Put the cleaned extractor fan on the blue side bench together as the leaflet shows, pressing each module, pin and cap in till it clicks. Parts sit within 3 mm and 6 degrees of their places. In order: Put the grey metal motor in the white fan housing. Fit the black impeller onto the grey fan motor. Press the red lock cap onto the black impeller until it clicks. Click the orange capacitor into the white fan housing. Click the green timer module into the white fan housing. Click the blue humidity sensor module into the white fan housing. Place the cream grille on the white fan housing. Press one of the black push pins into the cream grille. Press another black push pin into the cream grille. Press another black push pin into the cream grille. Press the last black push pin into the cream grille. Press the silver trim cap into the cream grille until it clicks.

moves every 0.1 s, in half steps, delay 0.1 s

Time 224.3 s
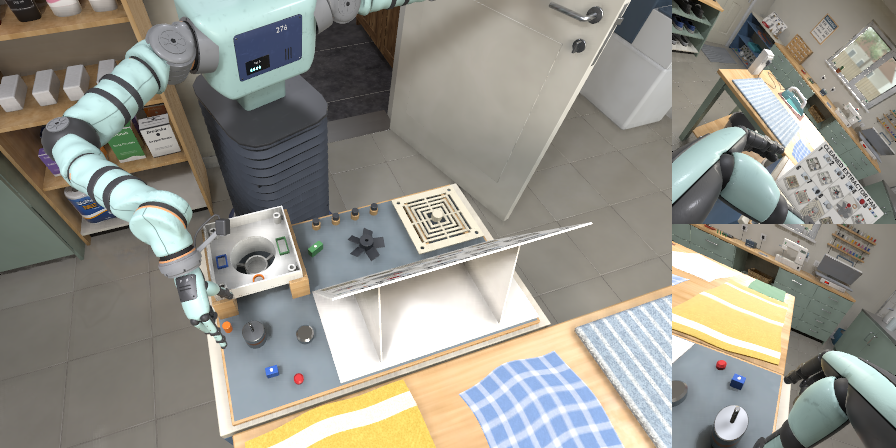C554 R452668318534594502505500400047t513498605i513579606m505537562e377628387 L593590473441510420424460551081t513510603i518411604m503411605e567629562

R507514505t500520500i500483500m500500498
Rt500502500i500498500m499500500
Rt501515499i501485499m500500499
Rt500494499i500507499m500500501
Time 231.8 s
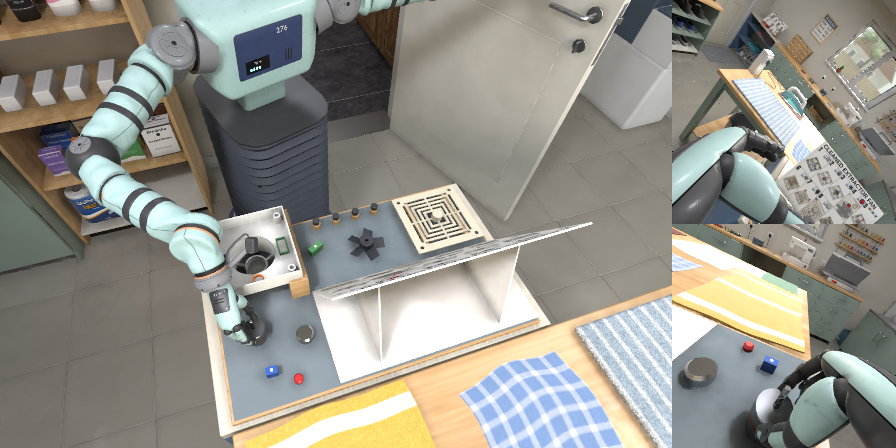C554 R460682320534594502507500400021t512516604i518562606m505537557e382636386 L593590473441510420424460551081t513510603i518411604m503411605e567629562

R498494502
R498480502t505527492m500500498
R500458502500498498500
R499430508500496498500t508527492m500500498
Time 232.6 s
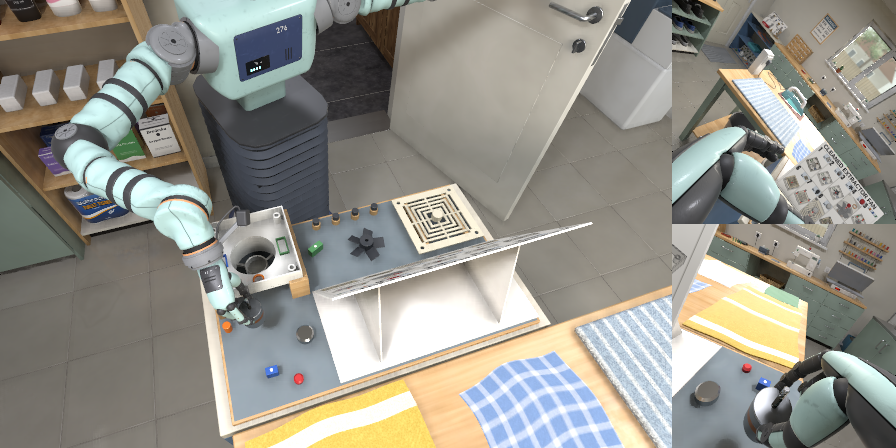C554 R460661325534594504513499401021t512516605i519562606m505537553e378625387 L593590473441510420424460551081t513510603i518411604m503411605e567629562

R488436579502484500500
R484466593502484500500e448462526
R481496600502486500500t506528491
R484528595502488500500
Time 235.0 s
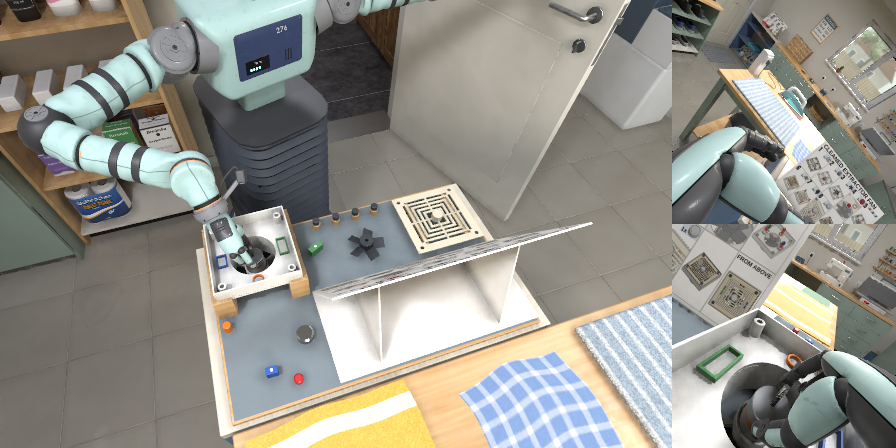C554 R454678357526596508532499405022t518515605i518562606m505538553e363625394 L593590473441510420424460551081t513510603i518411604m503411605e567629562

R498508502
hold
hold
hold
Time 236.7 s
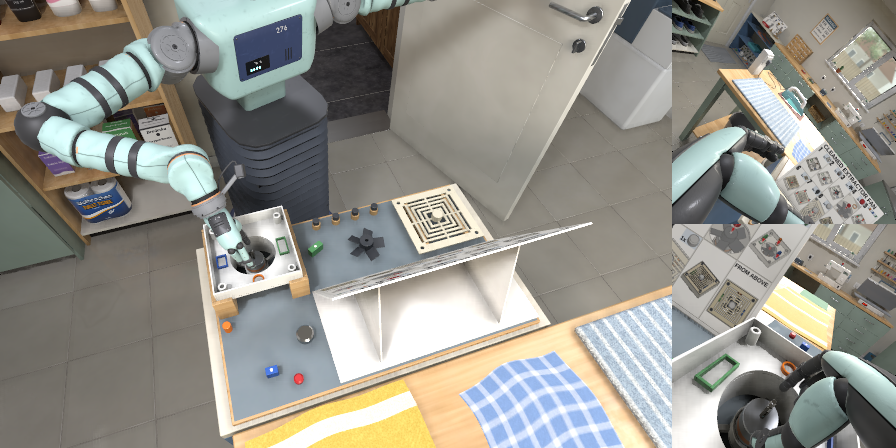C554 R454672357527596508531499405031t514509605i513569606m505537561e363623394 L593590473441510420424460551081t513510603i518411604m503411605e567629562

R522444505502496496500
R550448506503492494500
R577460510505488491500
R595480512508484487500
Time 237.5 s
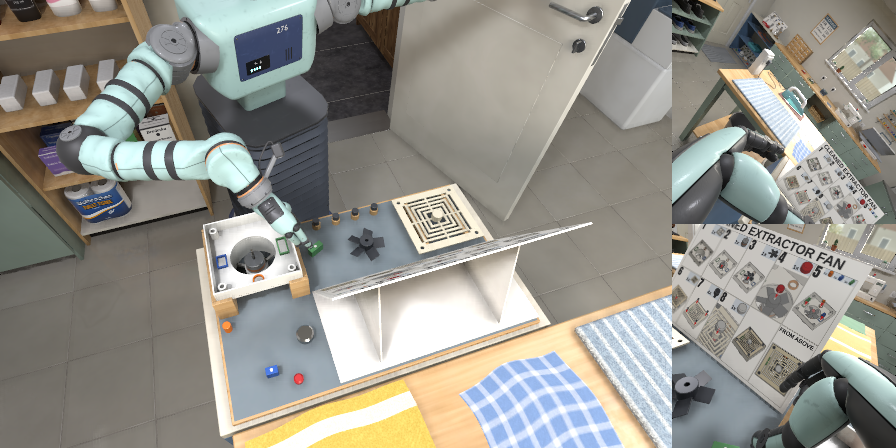C554 R485662361538590522548502412030t513510605i513569606m505536562e382630386 L593590473441510420424460551081t513510603i518411604m503411605e567629562

R586548521508484483500
R578552524506486485500
R563550524504490486500
R544540522503494490500
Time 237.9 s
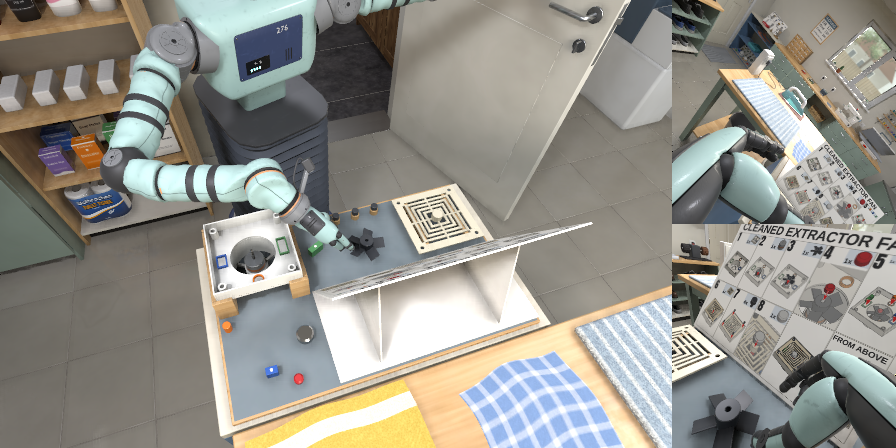C554 R504673366544584533558501419030t513510605i513569606m505536562e396641384 L593590473441510420424460551081t513510603i518411604m503411605e567629562

R526526516
R509512507
hold
hold
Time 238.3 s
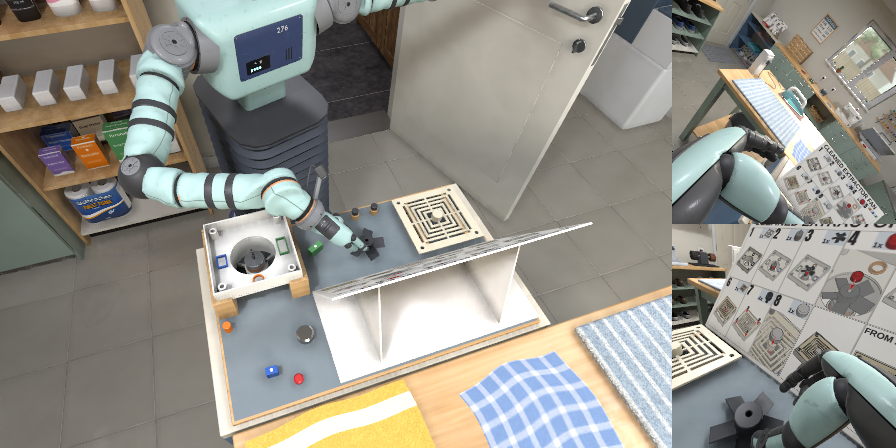C554 R509678368546582534560500420030t513510605i513569606m505536562e402647386 L593590473441510420424460551081t513510603i518411604m503411605e567629562

hold
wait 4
R503506504
R511514509
R516520516500498498500
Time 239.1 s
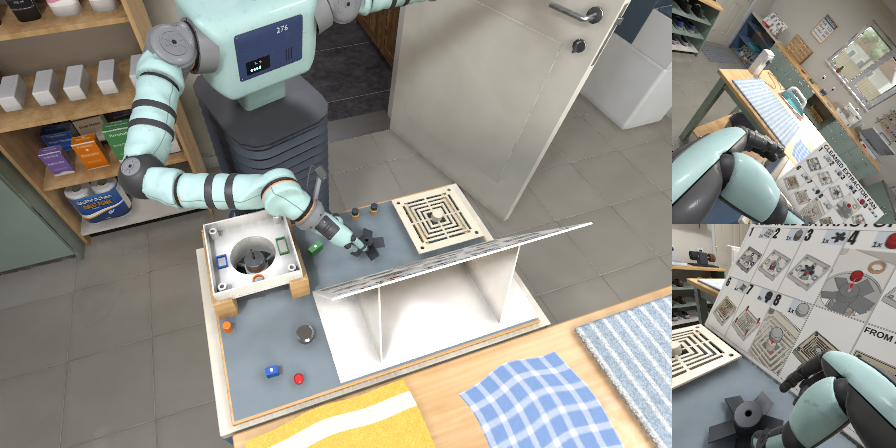C554 R510679369546582534559500420030t513510605i513569606m505536562e402648386 L593590473441510420424460551081t513510603i518411604m503411605e567629562

R518524518
R516520516
R513514512t500502500i500499500
R505508507t500505500i500497500
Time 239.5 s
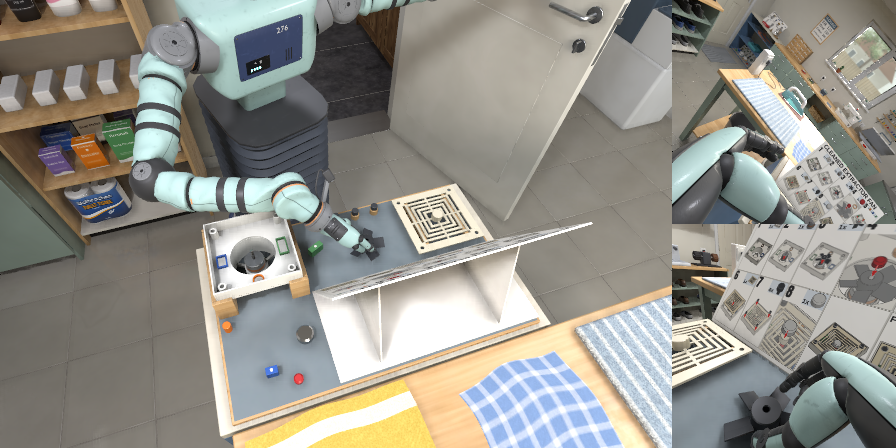C554 R514684372546582535560500420030t513510605i513569606m505536562e406651387 L593590473441510420424460551081t513510603i518411604m503411605e567629562

R499502504
R498498502t500504500i500496500
Rt500504499i500494499
Rt499504499i499493499
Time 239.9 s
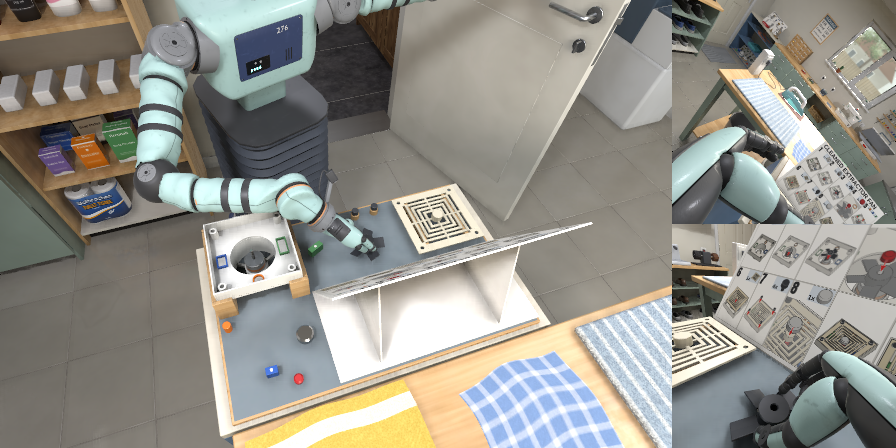C554 R515685373546582535560500420025t513514605i513566606m505536562e407652388 L593590473441510420424460551081t513510603i518411604m503411605e567629562

Rt499504500i499494500
Rt500503500i500495500
Rt500503500i500495500
Rt500504500i500498500
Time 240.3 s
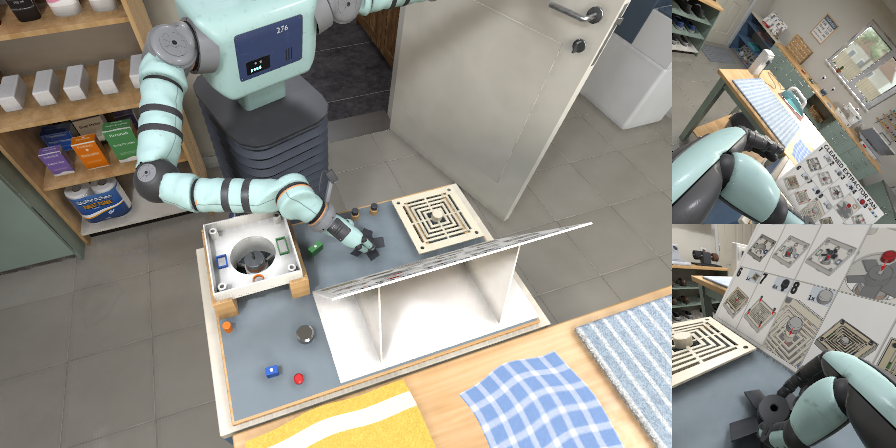C554 R515685373546582535560500420017t513518604i512559606m505536562e407652388 L593590473441510420424460551081t513510603i518411604m503411605e567629562

Rt500503500i500495499
Rt501509498i502489497m500500498
Rt501515496i502483495m500500497
R498494502t501516496
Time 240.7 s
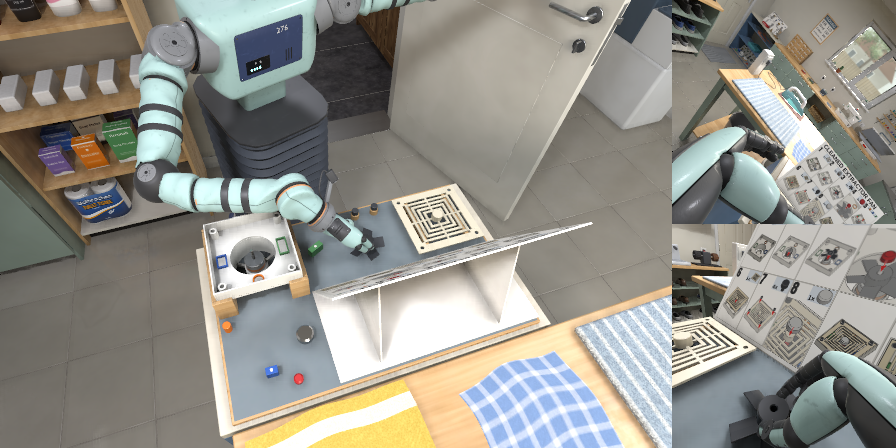C554 R515685373546582535560500420015t513519604i513557605m505536561e407652388 L593590473441510420424460551081t513510603i518411604m503411605e567629562

R496482501t501517496i502484495m500500497
R490464501500502500500i503484495m500500497
R476442497500504500500
R462428495500506500500m500500497e470454486
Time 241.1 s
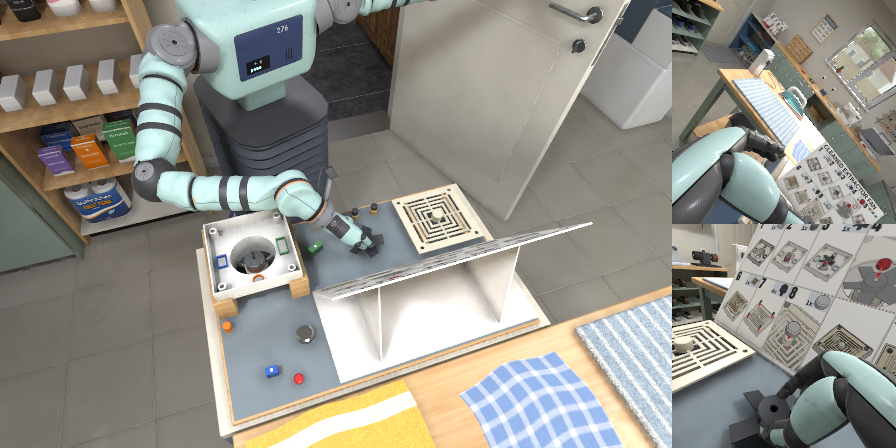C554 R514682373546582534560500420014t512520604i512557605m506536558e406651387 L593590473441510420424460551081t513510603i518411604m503411605e567629562

R447424491500510500500
R433426485500512500500
R422434480500512500500t502516496m500500498
R416442477502512500500
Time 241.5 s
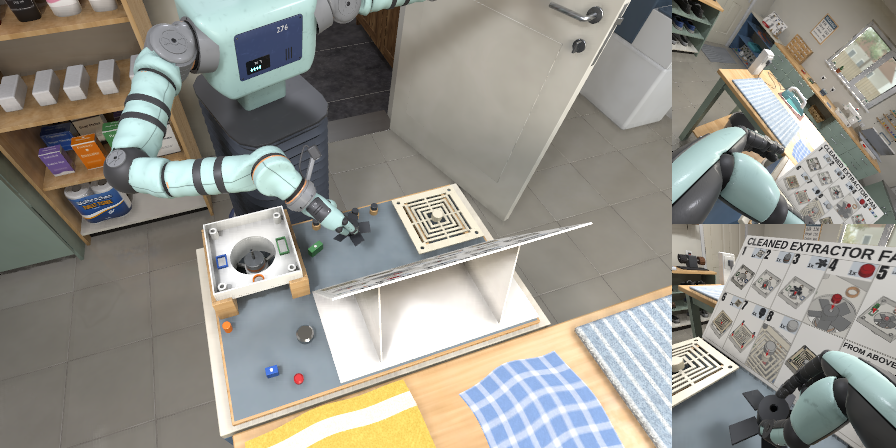C554 R504666370549582530554499416014t512520604i513557605m506536555e396641384 L593590473441510420424460551081t513510603i518411604m503411605e567629562

R412452478502512500500
R408460478500514500500m500501499
R404472477500514502500
R400482477502514502500
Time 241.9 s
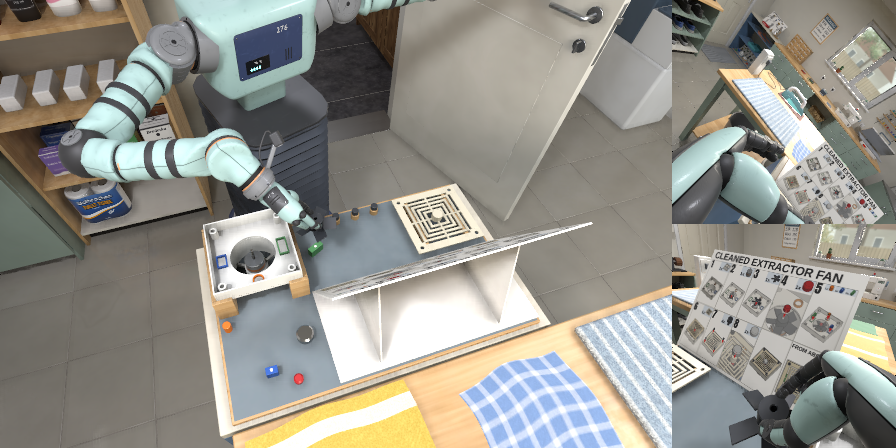C554 R486656365552582525545499411014t512520604i513557605m506537554e379631387 L593590473441510420424460551081t513510603i518411604m503411605e567629562

R400494477502514500500
R404508477500512500500
R416528481500510500500
R431540485
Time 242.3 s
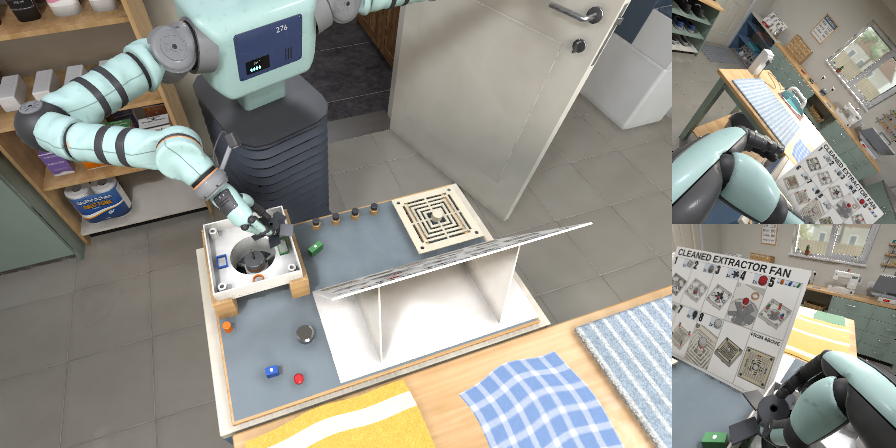C554 R462656359554582519534499406014t512520604i513557605m506537553e358620398 L593590473441510420424460551081t513510603i518411604m503411605e567629562

R459538491500504502500
R482530496
R496516499
hold
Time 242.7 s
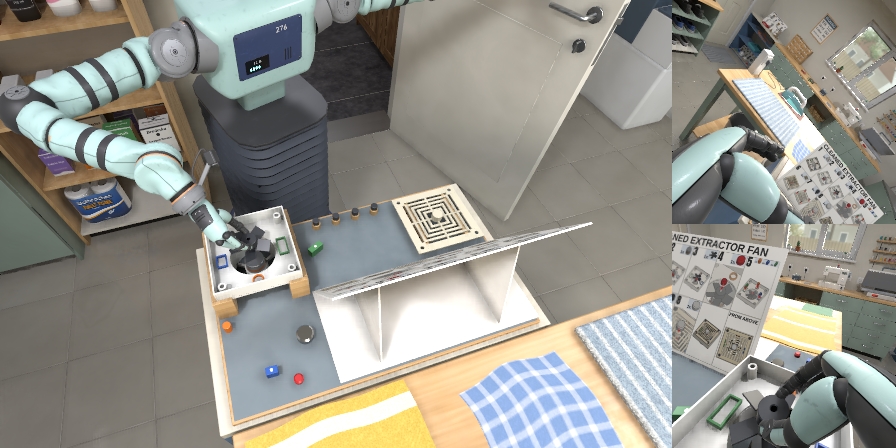C554 R455663358554582518532500405014t512520604i513557605m506537553e355619400 L593590473441510420424460551081t513510603i518411604m503411605e567629562

R498498502
hold
hold
Rt503516495
R500498502
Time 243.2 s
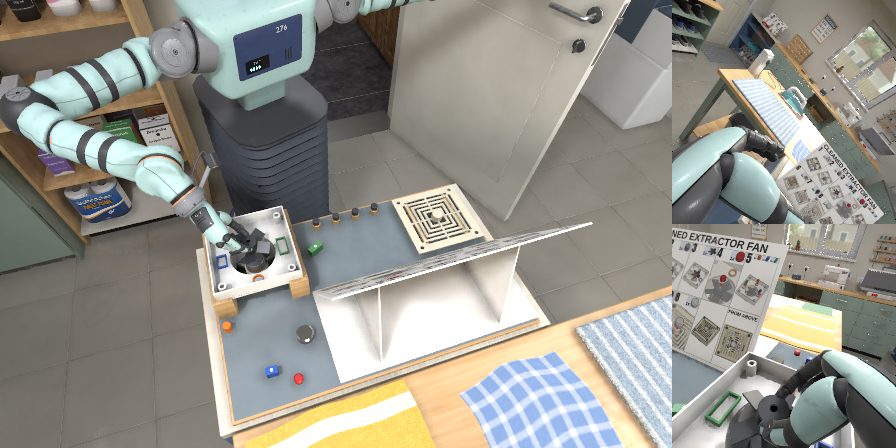C554 R455664357554582518532500405014t513520604i513557605m506537553e355620400 L593590473441510420424460551081t513510603i518411604m503411605e567629562

hold
R500496502
hold
hold
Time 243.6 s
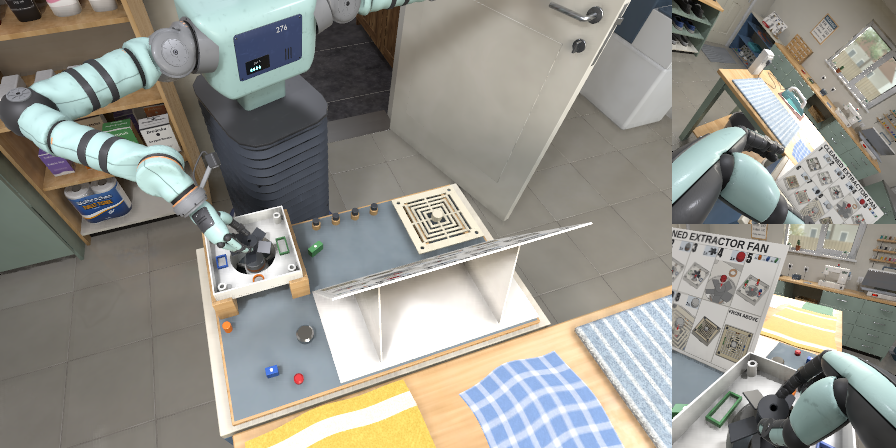C554 R455664358554582518532500405014t514520604i513557605m506537553e355620400 L593590473441510420424460551081t513510603i518411604m503411605e567629562

hold
R498500502
R496502499498500500500
R496506499
R498510502
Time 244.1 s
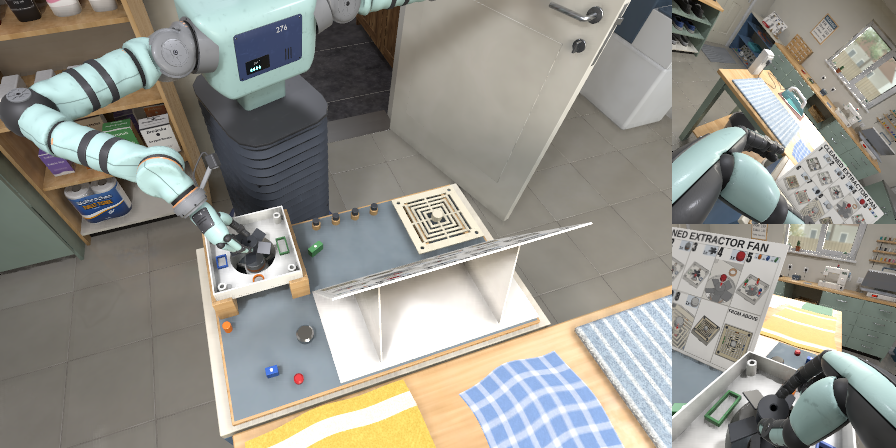C554 R455665357554582517532499405014t514520604i513557605m506537553e355620400 L593590473441510420424460551081t513510603i518411604m503411605e567629562

R498512502
R498512502
R498514502
R498516502
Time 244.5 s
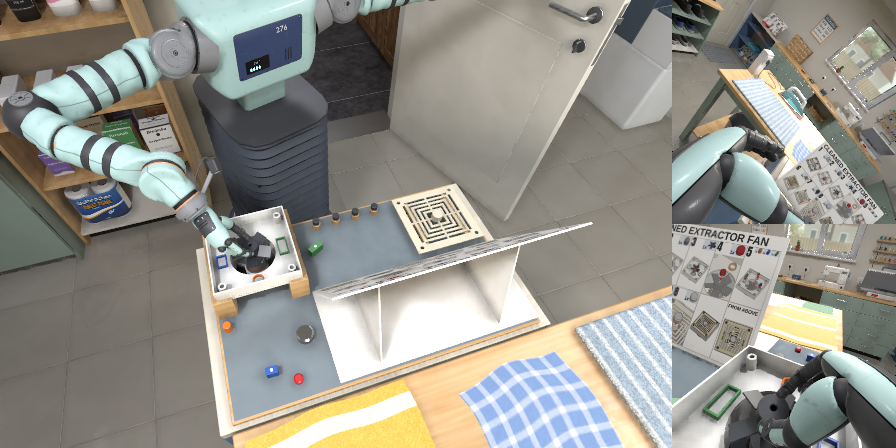C554 R455669357554582517532499405014t514520604i513557605m506537553e355622400 L593590473441510420424460551081t513510603i518411604m503411605e567629562

R498518502
R498520502
R498518502
R498514502
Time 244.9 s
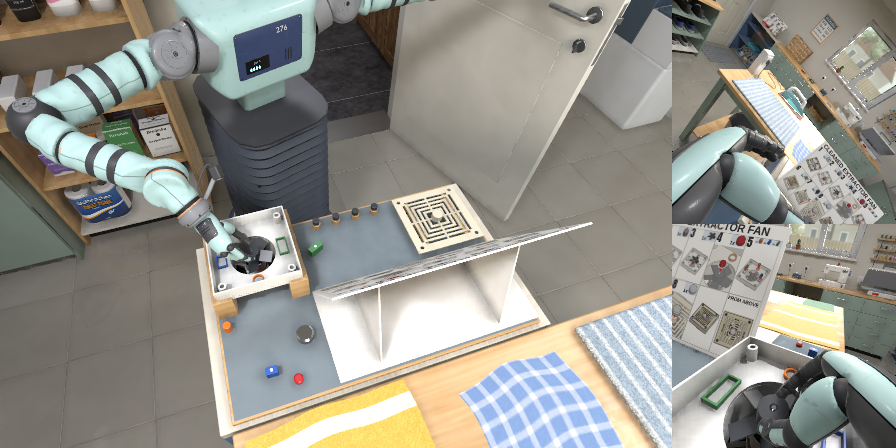C554 R455673357554582517532499405014t514520604i513557605m506537553e355625400 L593590473441510420424460551081t513510603i518411604m503411605e567629562

R500508502
hold
hold
hold
hold
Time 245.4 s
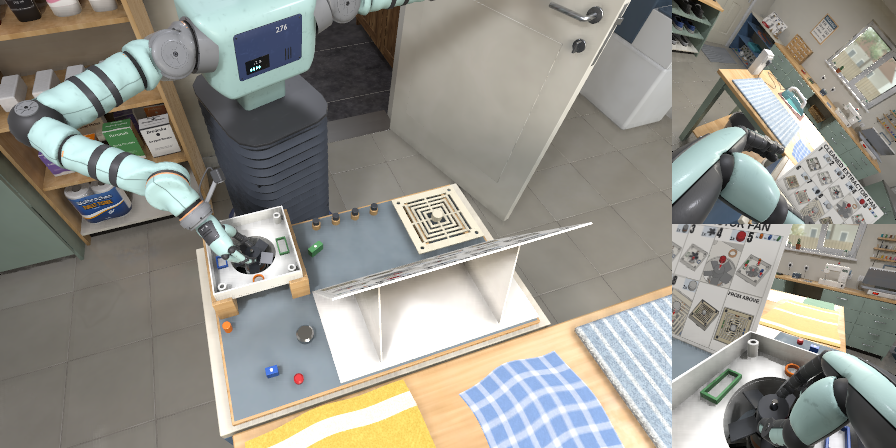C554 R455674357554582517532499405014t514520604i513557605m506537553e356626399 L593590473441510420424460551081t513510603i518411604m503411605e567629562

R498498500t500510498i501489497
R498496500t500502500i500497500
Rt500499500i500501500
Rt500499500i500502500
Rt500499500i500502500
Rt500498500i500502500
Rt500494500i500506500m500499502
Ri500506500m500500505
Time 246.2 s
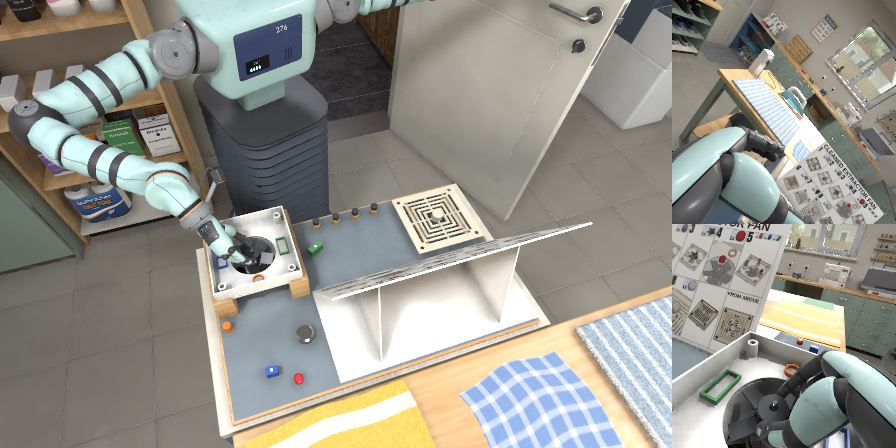C554 R455674357554582517532499405019t514517604i513560605m506537553e356626399 L593590473441510420424460551081t513510603i518411604m503411605e567629562

Rt499497500m500499506
R498496502m500500505
R498482502m500500504
R498464502m500500503
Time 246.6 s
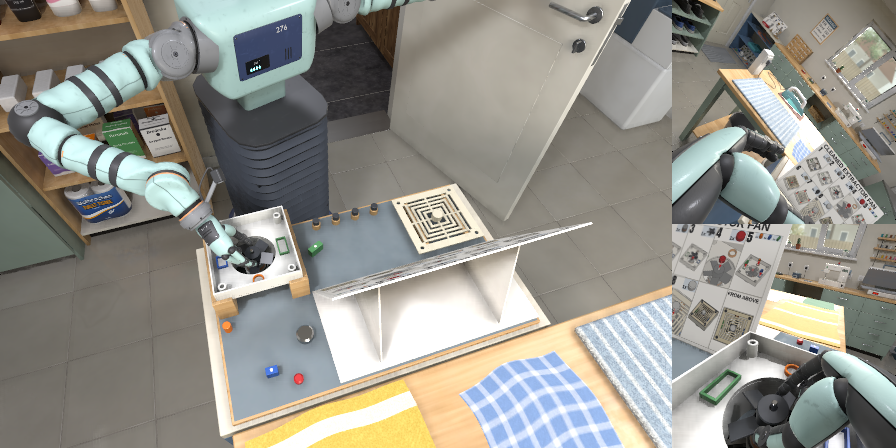C554 R455674357554582517532499405025t513513604i513565605m506536559e355625400 L593590473441510420424460551081t513510603i518411604m503411605e567629562

R502450488500504500500
R508442471500508500500
R514448441500512502500
R519460414500518502500t500502500i500498500
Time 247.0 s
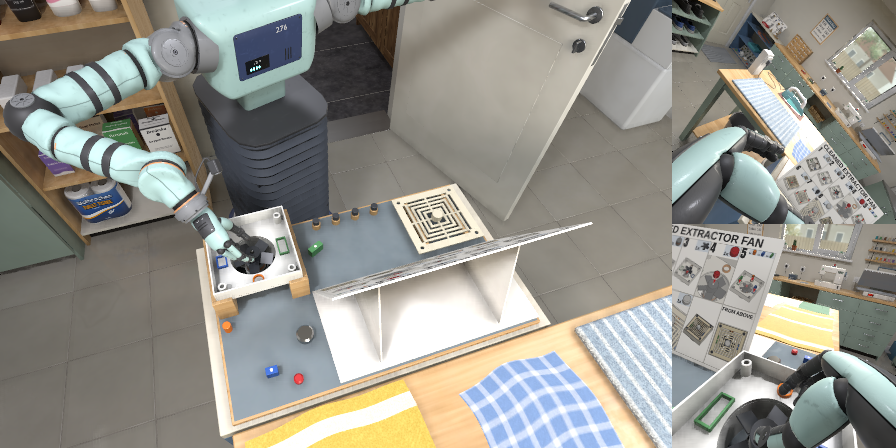C554 R456665354554582516529499404025t513513604i513565605m506536562e357622399 L593590473441510420424460551081t513510603i518411604m503411605e567629562

R521478400500524502500t500504500i500496500
R520494396499528504500t500501500i500499500
R520508396497528506500t500501500
R521522398497530506500i500501500
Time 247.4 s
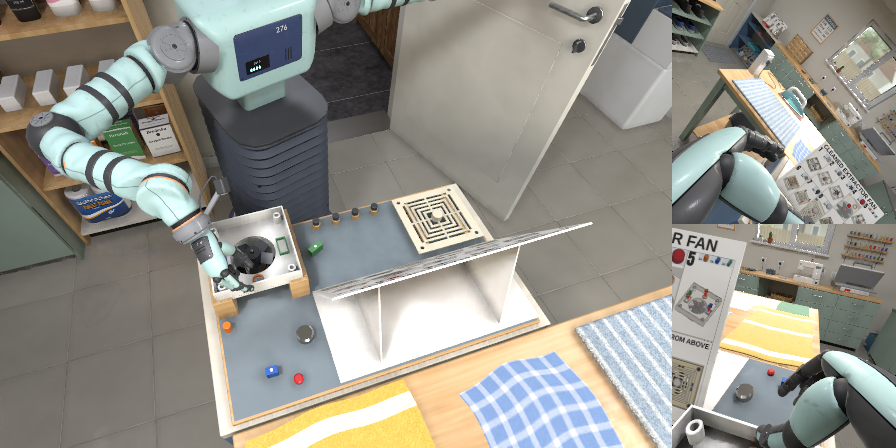C554 R460660333554584508513501401022t513515604i513563605m506536562e369628391 L593590473441510420424460551081t513510603i518411604m503411605e567629562

R525536402498530504500
R528550409498528504500
R536558424498524504500
R542562441496522503500
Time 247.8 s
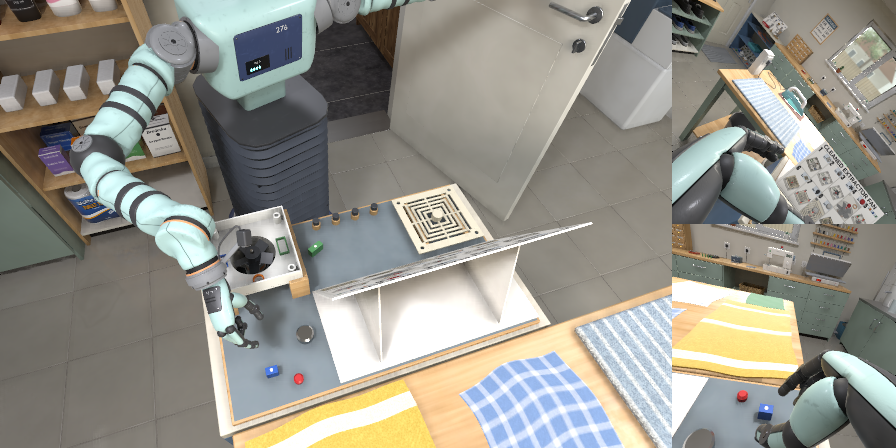C554 R466668311552586498493501400022t513515604i513564605m506536562e388636385 L593590473441510420424460551081t513510603i518411604m503411605e567629562

R537552462496516503500
R527536481
R513518494498504500500
hold
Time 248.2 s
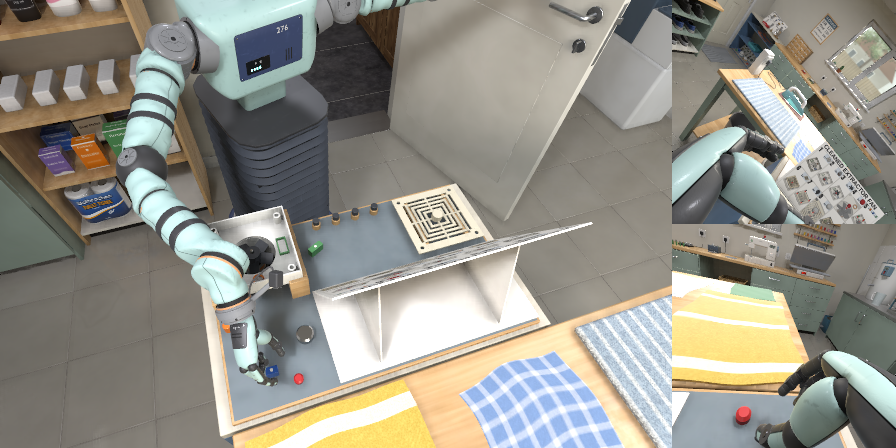C554 R474679301550586492483500401022t513515604i513564605m506536562e406640384 L594590473441510420424460551081t513510603i518411604m503411605e567629562

R500500502
hold
hold
R504504499
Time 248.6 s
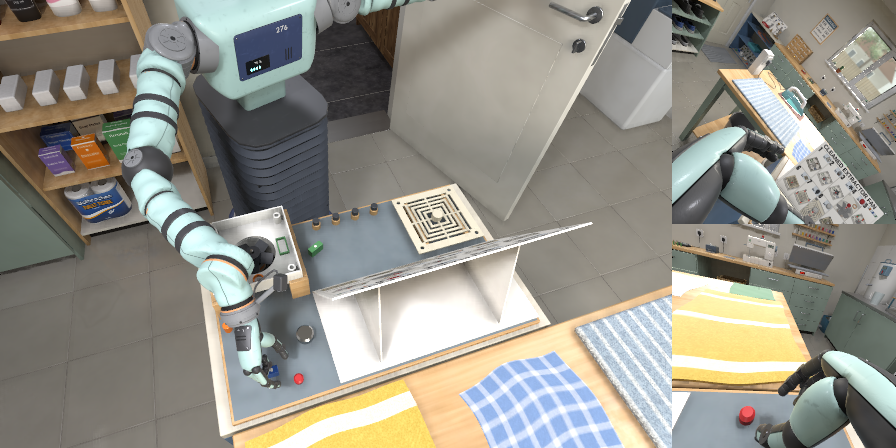C554 R475680301550586491482500402022t513515604i513564605m506536562e407641384 L593590473441510420424460551081t513510603i518411604m503411605e567629562

R512514498
R518522498500500502500
R524528499
R523526497
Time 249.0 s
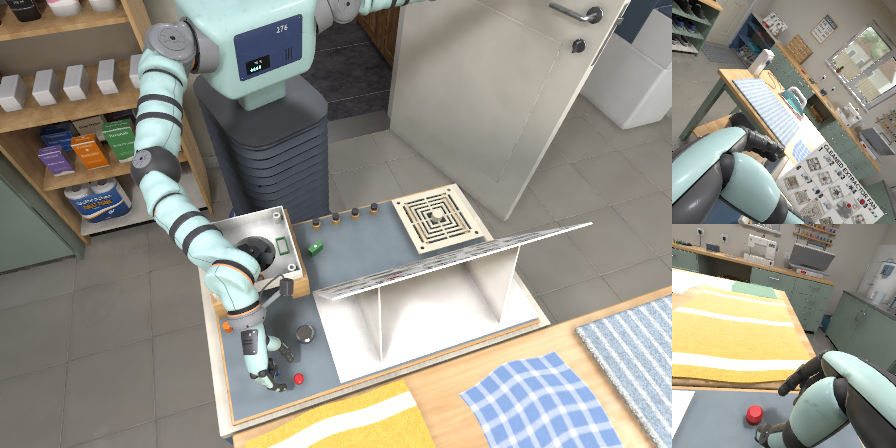C554 R478683300549587491482500402022t513515604i513564605m506536562e412642385 L593590473441510420424460551081t513510603i518411604m503411605e567629562

R516518498t500501500i500498500
R508510501t500505500i500495500
R502502502i500495500
R498498502i500494500
